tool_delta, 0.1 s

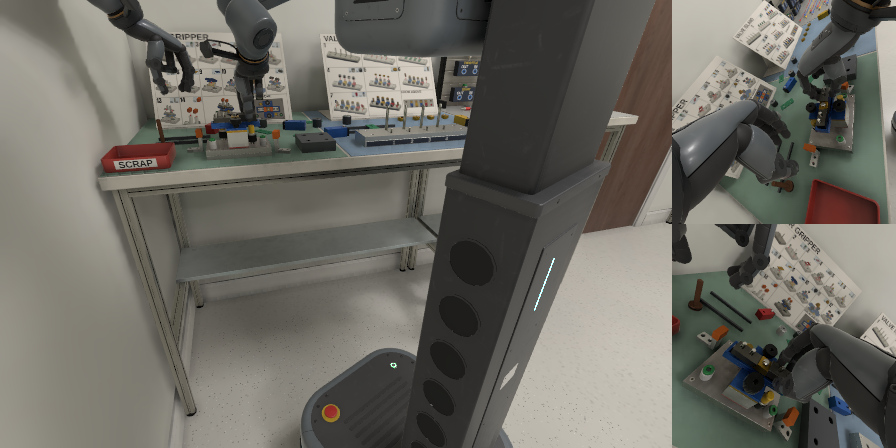R -210 159 846, -4 99 12, -30 -13 95, 14, tips 16 32 123, 25 62 125, 6 62 124, -13 42 57. L -362 98 820, 0 100 0, -52 0 -85, 36, tips 17 -21 124, 26 -73 125, 6 -73 124, -13 -40 66. Base. Camera 1104, 0 48 88, 100 -1 0

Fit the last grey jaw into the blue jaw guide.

R500497501503500500486t502518494i499490497m500492496r500499501 L500500500500500500501t500501500i500500500m500500500r500500500 B500500500
